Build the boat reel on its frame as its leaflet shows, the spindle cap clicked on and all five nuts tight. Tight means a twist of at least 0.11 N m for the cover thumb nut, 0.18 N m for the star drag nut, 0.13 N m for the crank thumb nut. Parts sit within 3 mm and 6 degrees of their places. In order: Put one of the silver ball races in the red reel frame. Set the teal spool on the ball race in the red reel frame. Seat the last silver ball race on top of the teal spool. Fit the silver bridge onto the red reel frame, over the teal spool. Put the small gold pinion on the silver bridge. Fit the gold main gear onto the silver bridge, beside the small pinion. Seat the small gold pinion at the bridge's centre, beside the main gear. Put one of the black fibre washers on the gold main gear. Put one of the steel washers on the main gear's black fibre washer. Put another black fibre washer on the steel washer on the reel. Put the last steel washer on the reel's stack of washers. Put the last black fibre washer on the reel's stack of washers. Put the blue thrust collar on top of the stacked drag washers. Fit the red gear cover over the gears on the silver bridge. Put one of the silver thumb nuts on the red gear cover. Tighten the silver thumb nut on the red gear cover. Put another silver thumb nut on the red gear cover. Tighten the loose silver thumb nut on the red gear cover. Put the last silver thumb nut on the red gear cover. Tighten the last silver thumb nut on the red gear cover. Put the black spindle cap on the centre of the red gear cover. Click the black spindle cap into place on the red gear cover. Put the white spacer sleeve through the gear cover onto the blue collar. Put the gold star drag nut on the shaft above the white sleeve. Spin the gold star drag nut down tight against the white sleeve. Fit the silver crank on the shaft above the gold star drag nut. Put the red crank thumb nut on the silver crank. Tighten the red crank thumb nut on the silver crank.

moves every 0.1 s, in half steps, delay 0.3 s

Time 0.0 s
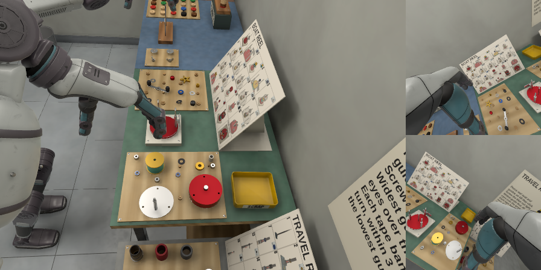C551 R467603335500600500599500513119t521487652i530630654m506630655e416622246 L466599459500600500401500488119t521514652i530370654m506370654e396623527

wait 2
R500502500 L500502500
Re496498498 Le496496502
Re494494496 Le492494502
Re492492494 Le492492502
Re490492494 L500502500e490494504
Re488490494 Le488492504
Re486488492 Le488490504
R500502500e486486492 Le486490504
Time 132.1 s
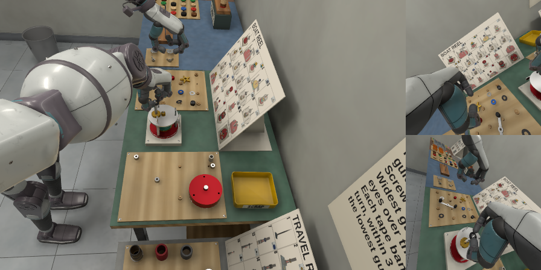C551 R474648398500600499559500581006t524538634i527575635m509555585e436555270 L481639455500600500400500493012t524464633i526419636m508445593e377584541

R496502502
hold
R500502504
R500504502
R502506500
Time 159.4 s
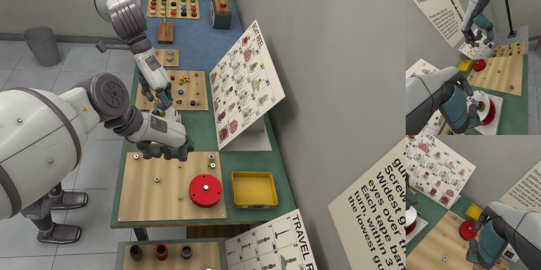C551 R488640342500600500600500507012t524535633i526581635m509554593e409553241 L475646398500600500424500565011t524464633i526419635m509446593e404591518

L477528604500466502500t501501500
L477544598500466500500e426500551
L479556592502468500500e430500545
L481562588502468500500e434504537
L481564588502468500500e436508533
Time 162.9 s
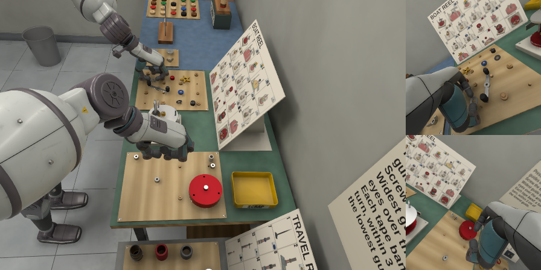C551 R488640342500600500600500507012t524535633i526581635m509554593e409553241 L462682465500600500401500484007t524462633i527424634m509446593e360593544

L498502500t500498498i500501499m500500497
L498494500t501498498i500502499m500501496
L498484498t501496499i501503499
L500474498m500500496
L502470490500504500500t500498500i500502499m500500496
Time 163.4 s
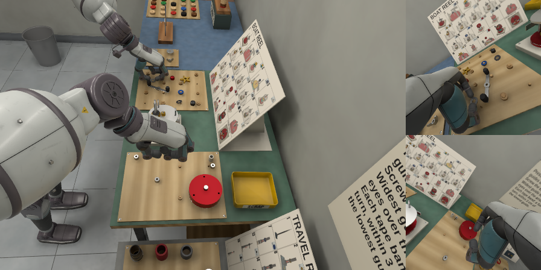C551 R488640342500600500600500507012t524535633i526581635m509554593e409553241 L462682465500600500401500484006t524462633i527424635m509446591e360593544

L506464478500510500500e514486502
L510452460500516500500m500499498e524486498
L512440444500520500500e530486496
L511430434500524500500
L513424430500526502500
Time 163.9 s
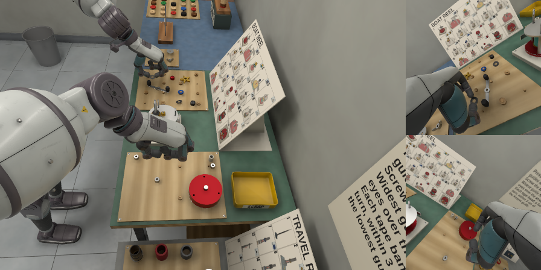C551 R488640342500600500600500507012t524535633i526581635m509554593e409553241 L462674462500600500401500489005t524461633i527425635m509446586e361590544

L515424430500526502500
L515424430500526500500
L513424428498526500500
L513424428498526502500e556484482
L515434424500526502500t500497499i500503499e562486473
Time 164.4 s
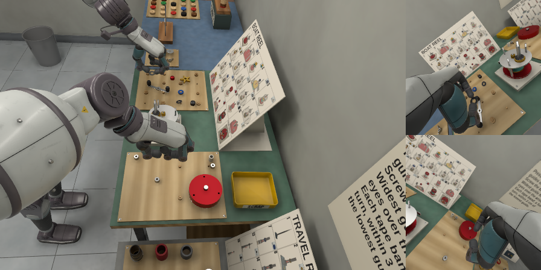C551 R488640342500600500600500507012t524535633i526581635m509554593e409553241 L466655445500600501401500511006t524461633i527425635m509445585e371588542

L517450414500528500500m500500499e566496463
L521468404498528500500e570508453
L519488400498526502500m500500498e572516445
L519496402500526500500
L519496406500524500500t500498499
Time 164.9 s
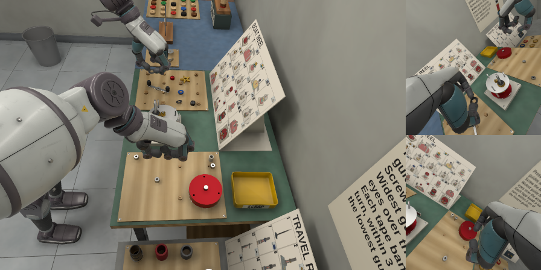C551 R488640342500600500600500507012t524535633i526581635m509554593e409553241 L470638424501600501407500536006t524461633i527425635m509445584e386585535

L515506422498522500500m500500501
L510518446498518500500m500500502
L504526472498512500500
L502526492498506498500
L500516500
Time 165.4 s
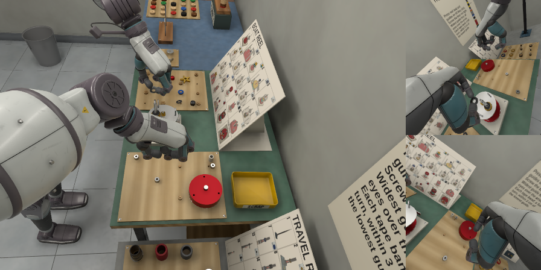C551 R488640342500600500600500507012t524535633i526581635m509554593e409553241 L475638400500600501417500555006t524462633i527425635m509445583e403589520

L500508502500500500500
hold
hold
hold
L500504502
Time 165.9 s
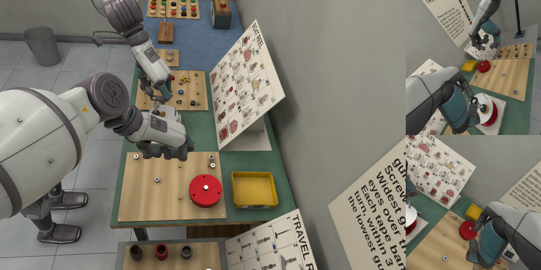C551 R488640342500600500600500507012t524535633i526581635m509554593e409553241 L475642398500600500419500559006t524462633i527425635m509445585e404592518

L502508502
L502516502
L500520500
L498518500e496502500
L500512500e498498500
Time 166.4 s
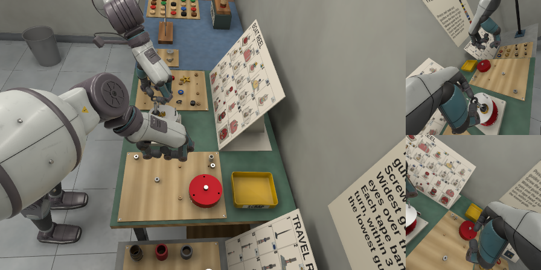C551 R488640342500600500600500507012t524535633i526581635m509554593e409553241 L475643398500600500419500559006t524462633i527425635m509445585e404592518

L502506500
L500508498
L500504498
L498500498
L496500500
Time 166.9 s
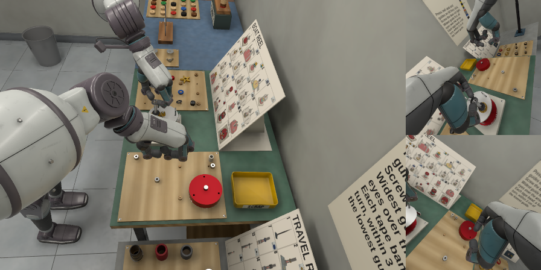C551 R488640342500600500600500507012t524535633i526581635m509554593e409553241 L475647398500600500419500559006t524462633i527425635m509445585e403593517

hold
L500502504
L502502504
L504502502
L504502500
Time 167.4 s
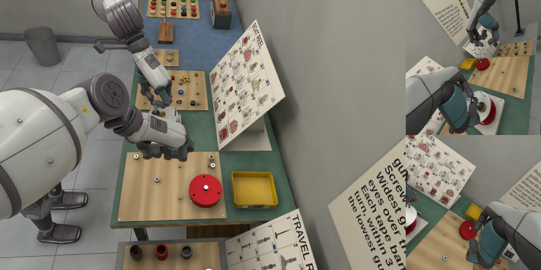C551 R488640342500600500600500507012t524535633i526581635m509554593e409553241 L475647398500600500419500559006t524462633i527425635m509445585e403593517

L502502498
L500502496
hold
L498500498
L496500500
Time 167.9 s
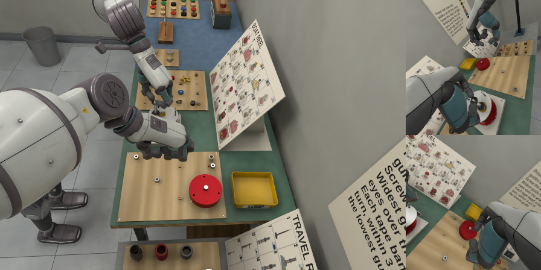C551 R488640342500600500600500507012t524535633i526581635m509554593e409553241 L475648398500600500419500559006t524462633i527425635m509445585e403593517

L496502502
L498502504
L502502504
L504502502
L504502500
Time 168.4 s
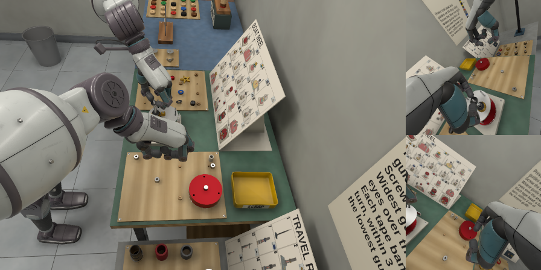C551 R488640342500600500600500507012t524535633i526581635m509554593e409553241 L475648398500600500419500559006t524462633i527425635m509445585e403594517

L500504498
L498506498
L498514498
L500522500
L498530500
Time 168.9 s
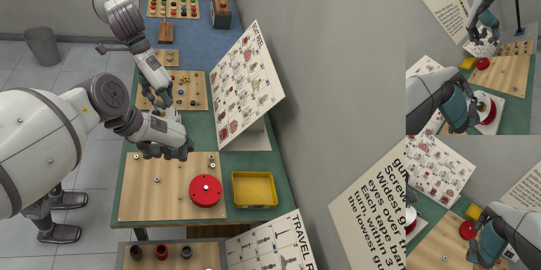C551 R488640342500600500600500507012t524535633i526581635m509554593e409553241 L475649398500600500419500559006t524462633i527425635m509445585e403594517

L498532500
L500528500
L500520500
hold
hold
